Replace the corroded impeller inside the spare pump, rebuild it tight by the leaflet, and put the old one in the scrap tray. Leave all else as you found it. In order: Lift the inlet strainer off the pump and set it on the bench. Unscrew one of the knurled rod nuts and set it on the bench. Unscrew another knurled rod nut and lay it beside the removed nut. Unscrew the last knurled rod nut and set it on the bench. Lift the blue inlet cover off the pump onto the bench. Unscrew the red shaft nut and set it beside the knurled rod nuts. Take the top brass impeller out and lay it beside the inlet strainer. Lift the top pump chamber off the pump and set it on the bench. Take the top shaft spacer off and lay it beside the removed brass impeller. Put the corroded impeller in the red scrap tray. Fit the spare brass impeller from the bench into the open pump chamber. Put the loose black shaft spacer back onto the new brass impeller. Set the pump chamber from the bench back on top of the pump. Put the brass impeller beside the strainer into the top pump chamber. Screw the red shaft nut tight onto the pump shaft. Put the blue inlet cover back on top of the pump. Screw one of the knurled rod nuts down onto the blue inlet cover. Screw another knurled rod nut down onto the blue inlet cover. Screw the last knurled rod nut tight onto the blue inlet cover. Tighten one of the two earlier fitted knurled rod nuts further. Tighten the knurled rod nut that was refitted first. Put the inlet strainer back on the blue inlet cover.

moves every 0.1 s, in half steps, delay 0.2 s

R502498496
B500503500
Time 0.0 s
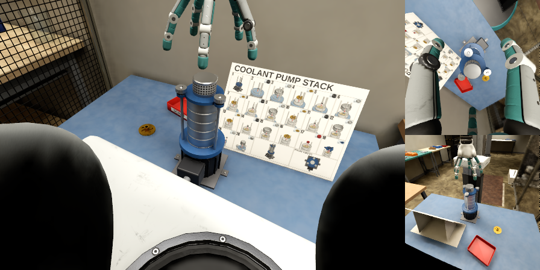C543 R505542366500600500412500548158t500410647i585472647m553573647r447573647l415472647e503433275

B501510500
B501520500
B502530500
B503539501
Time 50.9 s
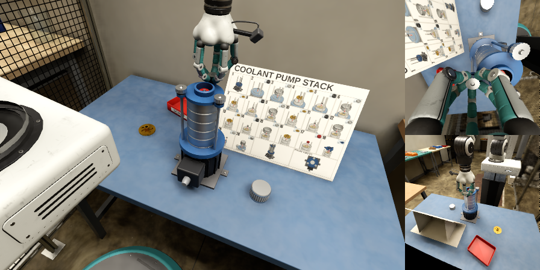C543 R509569384500600500401500489021t500481646i518495646m510516646r488514646l483494646e460439324

R500500497500450500500i481504489r512487490l516507490
R501498496500470500500
R501494496t500509495i484504491m492487492r510489492l514506492
R501492496t500510495i482505490m491486491r511487491l516506491
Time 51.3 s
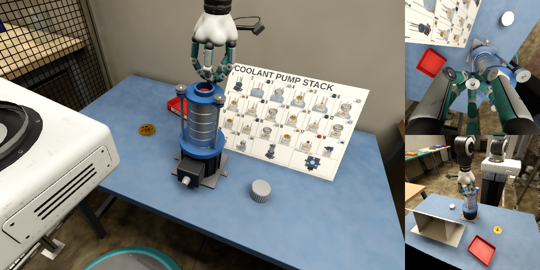C543 R509569384500600499421500438021t500481646i518494646m510516646r489514646l483494646e460439324

R501494496501500498500t500511494i481506489r511486490l517506490
Rt500509495i483505490m492487492r510488492l515506491
Rt500511494i481506489m491486491r511487490l517506490
hold
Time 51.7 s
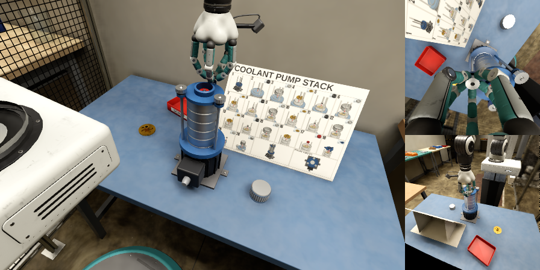C543 R509568384501600500423500436021t500481646i518494646m510516646r489514646l483494646e460439324

R500492497
R500480497
R500468497502502501500
R500462497502504501500
R490462496500514500500
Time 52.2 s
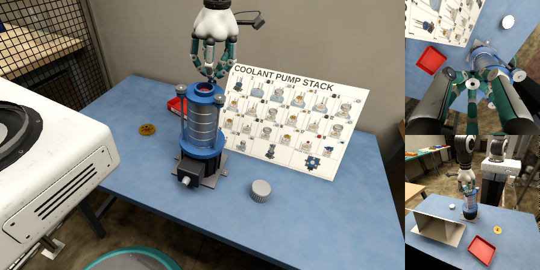C543 R509566384501600500423501436021t500481646i518494646m511516646r489514646l483494646e459438323

R469466497499530502500
R440476496500542500500
R413494494500548500500
R397508493500550500500
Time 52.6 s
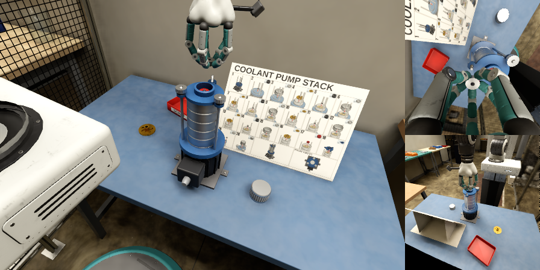C543 R504558384500600500414500449021t500481646i518494646m511516646r489514646l483494646e455436319

R392512494500550500500
R392514494500552503500
R395520494500556503500
R400534493502558501500i481507488m490486490r510487491
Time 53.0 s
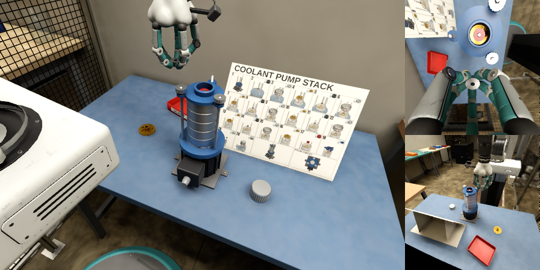C543 R482560383501600500401501485021t500481646i518494646m511516646r489514646l483494646e446433313

R409550493502562501500
R421568493500566503500
R440584496500566503500
R460596497502562501500
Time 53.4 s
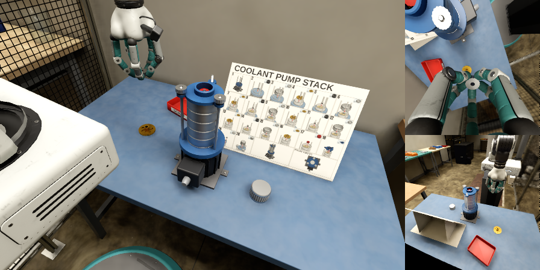C543 R460569382501600500404501529021t500481646i518495646m510516646r488514646l483494646e442432313

R479604497502558501500
R491606498502554501500
R497608497502552501500
R500608497500550500500
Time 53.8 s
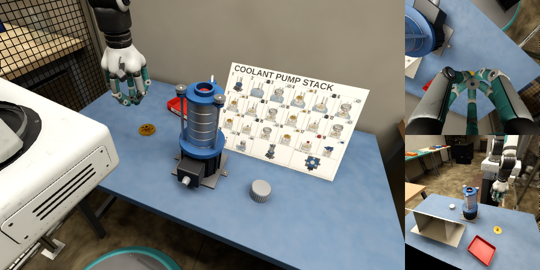C543 R452590382500600500427500569021t500481646i518495646m510516646r488514646l483494646e443438329

R503608497500550500500
R503606497503550500500
R501606496503550500500t499510494i480505488m491486491
R501600496502546501500
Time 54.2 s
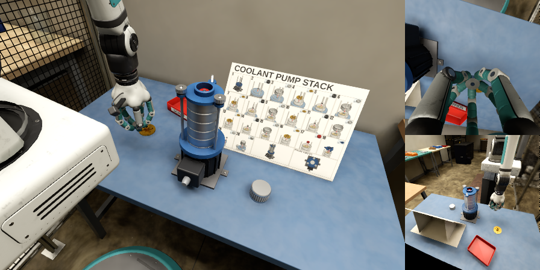C543 R452614382500600499458501591021t500481646i518495646m510516646r488514646l483494646e446452351

R501590498500540500500
R501570498501532498500
R500548497503520500500
R500530497503510500500
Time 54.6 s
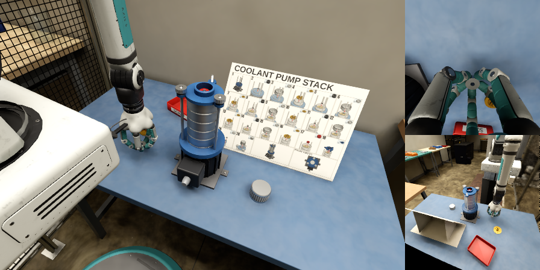C543 R452636382500600499490501599021t500481646i518495646m510516646r488514646l483494646e450470367

R500522497
R501514498500500500500
hold
hold
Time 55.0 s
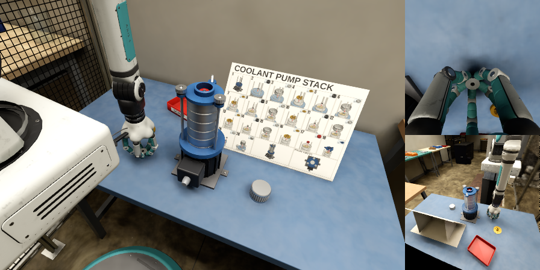C543 R452643382500600500497500600021t500481646i518495646m510516646r488514646l483494646e450478371

R500498497
hold
Rt499506497i488503493m495492495r506493495l509504495
R501498498500504500500t500501500i499500500m499499500r501499500l501500500
R501498498500506500500t500499500i501500500m500501500r500501500l499500500
hold
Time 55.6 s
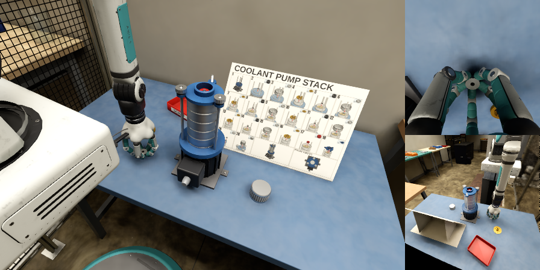C543 R452643382500600500497500600022t500481646i518494646m510516646r488514646l482494646e450479372

Rt500499499i500500499m500500499r500500499l499500499
Ri501500499m501500499r500500499
Rt500495500i504498500m503503500r497503500l496499500
Rt500491501i510496500m506508500r494509500l490497500
Rt500490501i510496500m507508500r494510500l490497500
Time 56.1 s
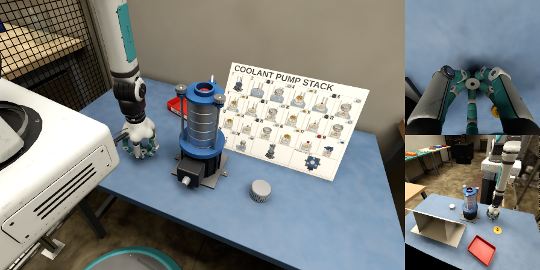C543 R452643382500600500499500600026t500479646i520494646m511518646r487516646l480493646e451479372

Rm505506500
R501494496
R501482496m501501501r500501501
R501470498500504500500t500503500i497501500m499498500r502498500l502501500
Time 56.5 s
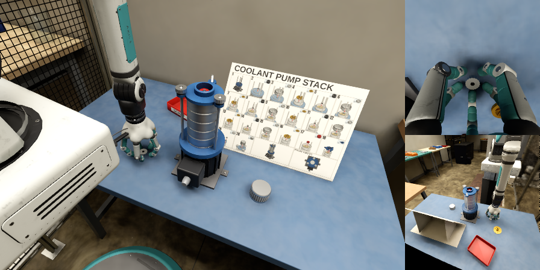C543 R452643382500600500499500600045t500469646i529490646m517525646r482525646l471490646e451479372

R500466500500510500500t500505500m498497500r502497500l504501500
R500460497500524500500i496501500m498496500r503496500
R500444497500544500500t500501500i500500501m500499500r501500500l500500501
R501424498500564500500t500504498i495502498m497495498r503496498l505502498
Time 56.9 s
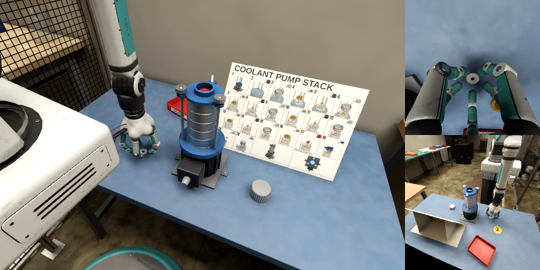C543 R452638382500600500503500600044t500471646i529491646m517524646r482524646l472491646e450474369

R501406498500580500500t500501500i499500500m499500500r500499500l500501500
R500396497500592500500i499501500m499499500r500499500l501501500
R500392497500596500500t500504499i494502498m496495498r504495498l507502498
R500392497500596500500t500510496i486505494m492488494r509489494l514504494
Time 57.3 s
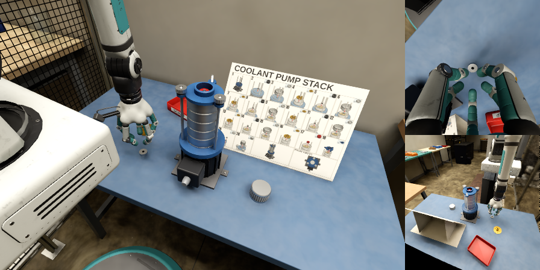C543 R452622382500600500546500589036t500474645i525492646m515521645r484521645l475492646e448460359

R501392498500598500500t500499501i501500501m501501501r499502501l499499501
R501392498499598502500t500495502i505498503r497504503
R501390498499596502500
R505392497500598500500i503499501
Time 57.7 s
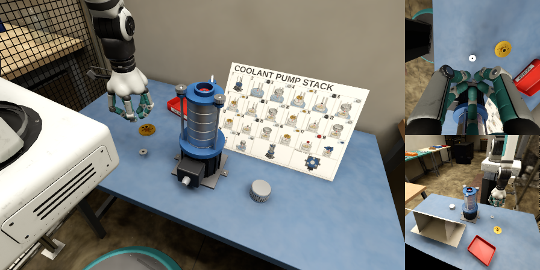C543 R452599382501600501594499535022t500480644i518494643m511515643r489515643l483494643e444443340

R512396495500602500500
R525404490499604502500
R541416483499604502500
R559430477500604500500
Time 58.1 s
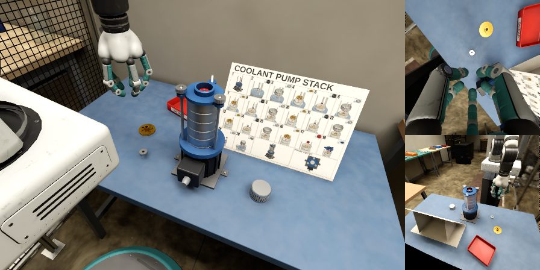C543 R453576381500600501593500463036t500473647i525492647m516521646r485521647l475492647e441434318

R576444473498604499500
R588456468497600500500
R597466465500598500500
R594476465498590499500
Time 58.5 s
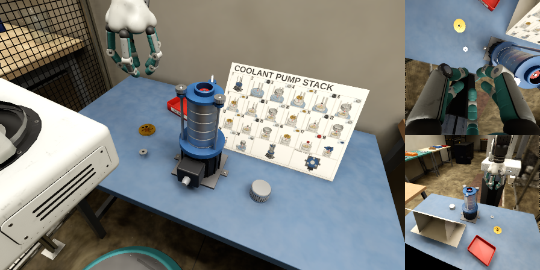C543 R463561378500600501548501412037t500473647i525492646m516521646r485521647l475492647e440431304

R583486471498576499500
R561502479498556499500
R535516488498532499500
R515520495500512497500
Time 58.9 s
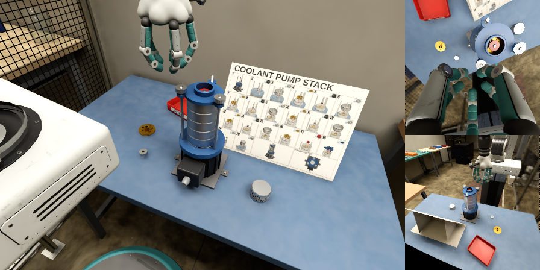C543 R484555370499600500474500404037t500473647i525492646m516521646r485521647l475492647e441431302

hold
R500502497
R500500497500500500500
hold
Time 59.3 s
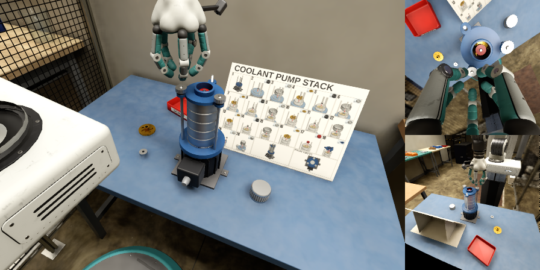C543 R489558369500600500460500409037t500473647i525492646m516521646r485521647l475492647e443431304

hold
hold
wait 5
R500512500
R500526500
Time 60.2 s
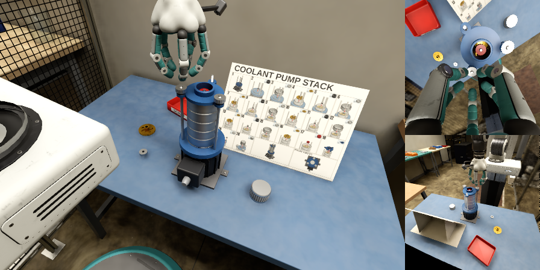C543 R489558369500600500460500409037t500473647i525492646m516521646r485521647l475492647e443431304

R500538500
R501544498
R500536497
R500524497t500502500i499500500m499499500r501499500l502501500
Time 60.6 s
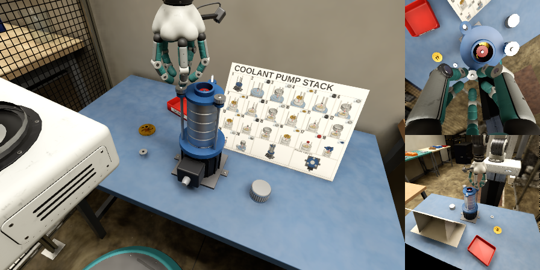C543 R489562369500600500460500409037t500473647i525492646m516521646r485521647l475492647e446432308

R500514497t500505500i496501500m497496500r503496500l505502500
R500506497t500505500i496501500
Rt500505500i497501501m497496500r503496500l505502500
R501502498t500505500i496501501m497496500r503496500l505502500
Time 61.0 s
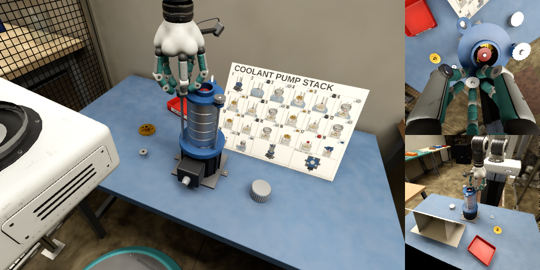C543 R489569369500600500460500409034t500475647i523493646m515520647r486520647l476492647e448433312

Rt500505500i496501500m497496500r503496500l505502500
Rt500500499i500499500m498498500r500499500l503501500
Rt500505497i493502496m496494496r505494496l507502496
Rt500510494i486504492m492488492r509488491l514504491
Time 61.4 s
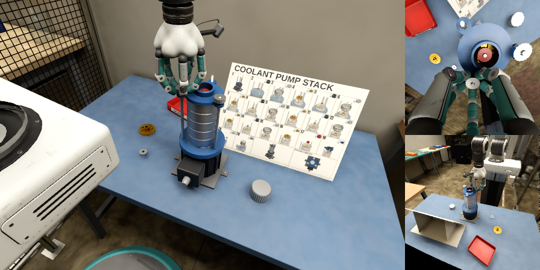C543 R489570369500600500460500409024t500481647i519494647m512517647r488516648l481494648e449433312

R500500497500498500500t500513493i482506489m489485489r511484489l518506488
R500498497500486500500
R501498498500470500500r510486490l517505490
R501496498502446501500l517506490
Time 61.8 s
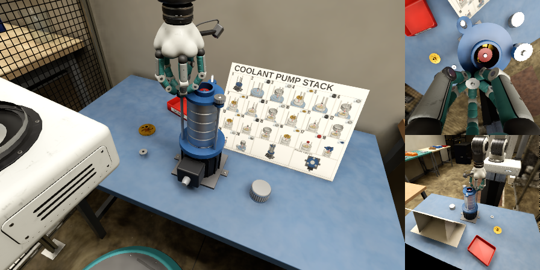C543 R489570369500600500460500408021t500481646i518494646m511515646r489515646l483494646e449433312

R500496497502426501500i483503491m491485490
R500498497500410500500
R500498497500400500500
R501496498500394500500
